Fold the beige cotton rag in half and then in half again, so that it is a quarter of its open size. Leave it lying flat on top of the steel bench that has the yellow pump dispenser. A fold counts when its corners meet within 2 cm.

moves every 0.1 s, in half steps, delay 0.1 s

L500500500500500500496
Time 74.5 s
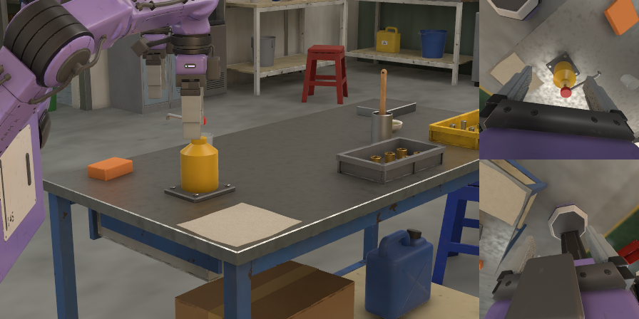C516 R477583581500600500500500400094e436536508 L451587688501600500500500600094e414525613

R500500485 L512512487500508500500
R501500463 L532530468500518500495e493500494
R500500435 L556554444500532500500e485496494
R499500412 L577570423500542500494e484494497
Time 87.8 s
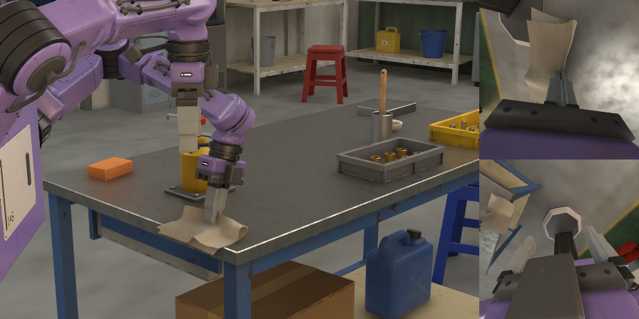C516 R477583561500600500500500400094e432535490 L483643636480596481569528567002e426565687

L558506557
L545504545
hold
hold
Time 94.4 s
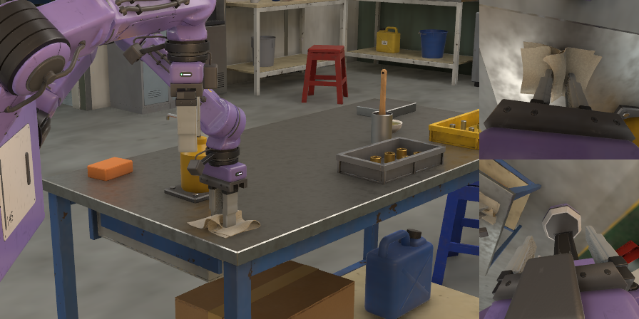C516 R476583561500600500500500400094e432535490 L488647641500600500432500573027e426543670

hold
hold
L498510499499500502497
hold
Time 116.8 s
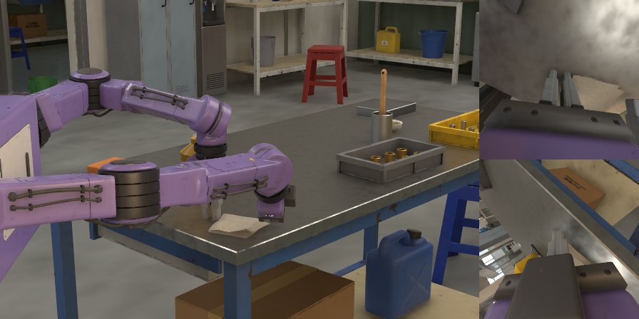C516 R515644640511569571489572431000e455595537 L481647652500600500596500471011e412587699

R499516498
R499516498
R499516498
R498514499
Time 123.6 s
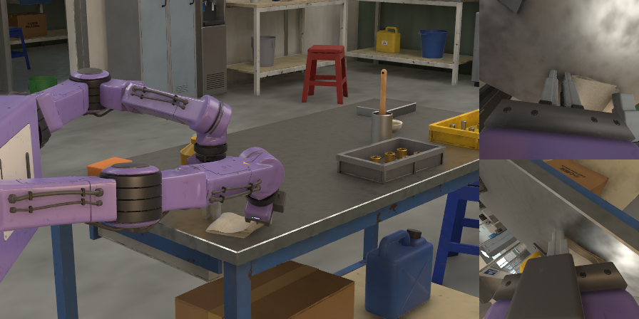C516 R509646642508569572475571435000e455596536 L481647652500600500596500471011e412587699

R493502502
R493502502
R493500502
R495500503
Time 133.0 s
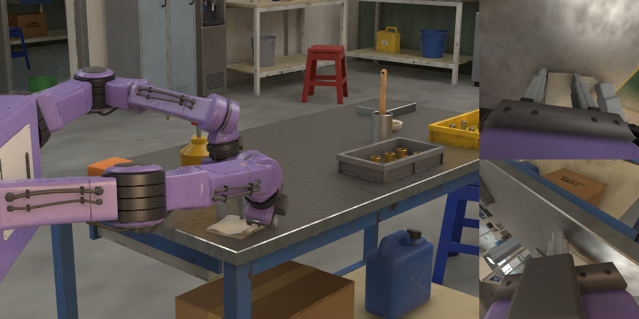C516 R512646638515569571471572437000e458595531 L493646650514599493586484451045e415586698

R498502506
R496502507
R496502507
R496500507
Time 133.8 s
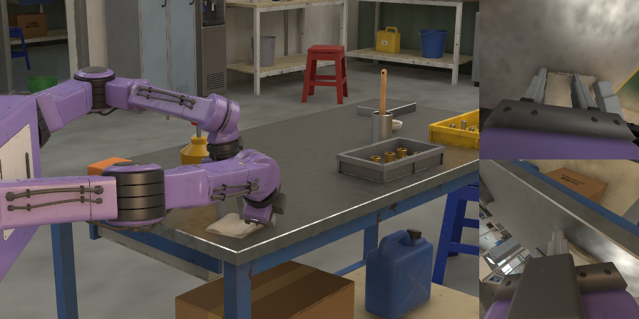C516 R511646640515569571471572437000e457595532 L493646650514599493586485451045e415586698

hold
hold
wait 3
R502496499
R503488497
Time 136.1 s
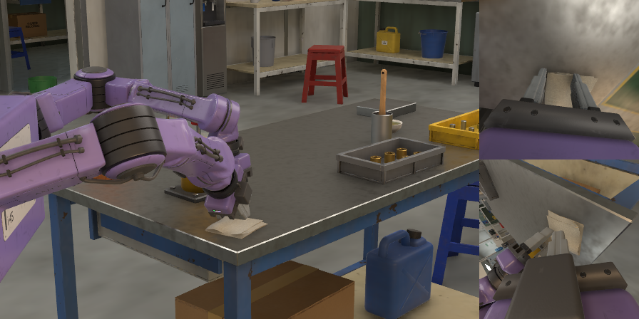C516 R497638628526569567473572436000e458571517 L493646650514599493586485451045e415586698

R507466471493500502540 L498488501
R509448455488500505540 L498472501
R508434444486500506540 L496452501
R509426436484500506535 L494434498499500502500
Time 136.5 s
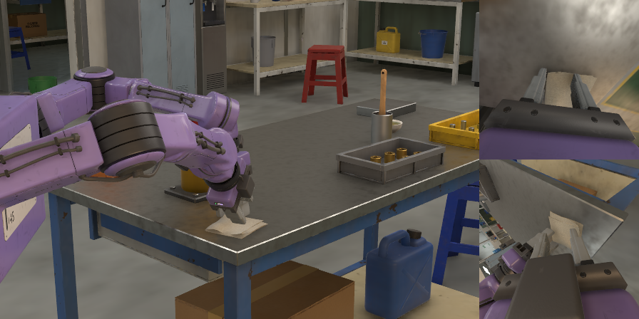C516 R498633624525572565472569434051e458569514 L493644650514599493586484451046e414586698

R509424436484500506540 L492420493501500504531
R508430438486500506519 L487408488504500507500
R505438447488498507500 L480402482505500510534
R505456462490498505500 L477404481507500511500e520470487
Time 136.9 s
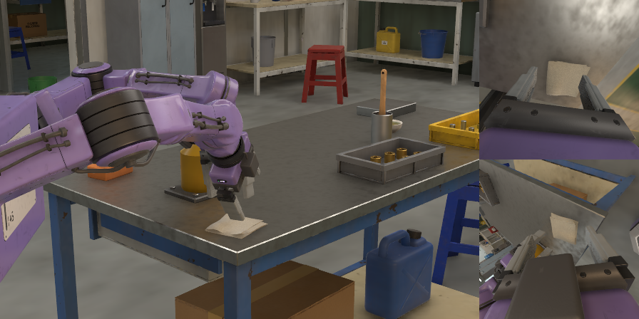C516 R499622615523578559470563428094e456563507 L491632649512599493586486451090e414583698

L478414481507500512500
L483440487
R501498498
hold
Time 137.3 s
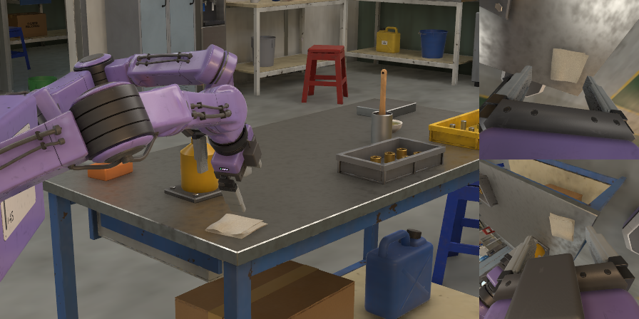C516 R500618611521580556469560426094e455561504 L488620646506600496587493451094e417579696

hold
hold
hold
hold
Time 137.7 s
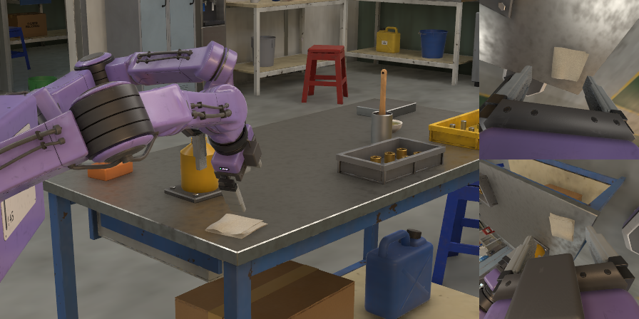C516 R499618611521580556469560426094e455561504 L488619646506600497587493451094e417578696

hold
hold
hold
hold
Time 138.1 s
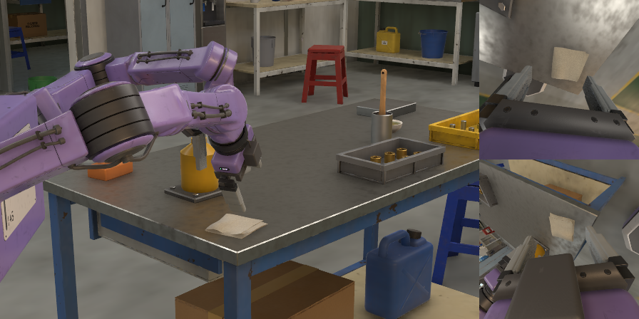C516 R500618611521580556469560426094e455561504 L488619646506600497587493451094e417578696

hold
hold
hold
hold
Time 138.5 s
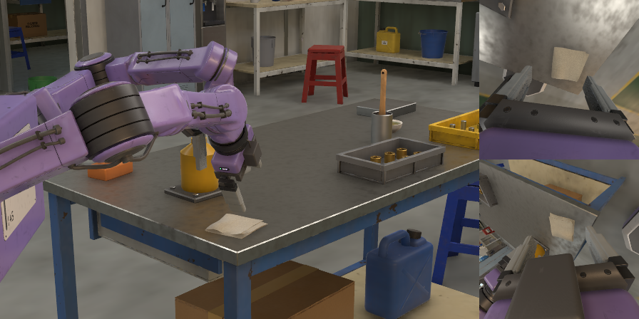C516 R500618611521580556469560426094e455561504 L488619646506600497587493451094e417578696

done
